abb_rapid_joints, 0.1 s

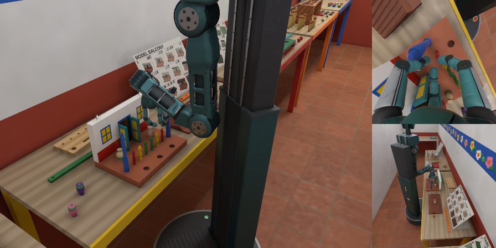R joints 47 -12 131 -47 -104 -130, 147 -218 121, -18 -1 -98, 48 87 -10, 20, tips 0 -18 153, 16 9 153, -15 9 152. Torso joints 710. Base. Camera 424 821 774, -30 -79 -53, -94 35 0
MoveAbsJ [47.3,-11.7,131.1,-47.2,-103.8,-130.1], vmax, fine, tool0;
g_MoveTo 19.5;
Set_thumb [0.0,-18.2,152.7];
Set_index [16.0,9.2,152.8];
Set_middle [-15.2,8.8,152.0];
Set_torso [709.8];
Set_base [0.0,0.0,0.0];

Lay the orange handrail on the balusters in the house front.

MoveAbsJ [50.2,-6.7,133.7,-47.1,-107.1,-135.8], vmax, fine, tool0;
g_MoveTo 19.8;
Set_thumb [0.0,-18.8,152.8];
Set_index [15.7,9.5,152.8];
Set_middle [-15.2,9.0,152.0];
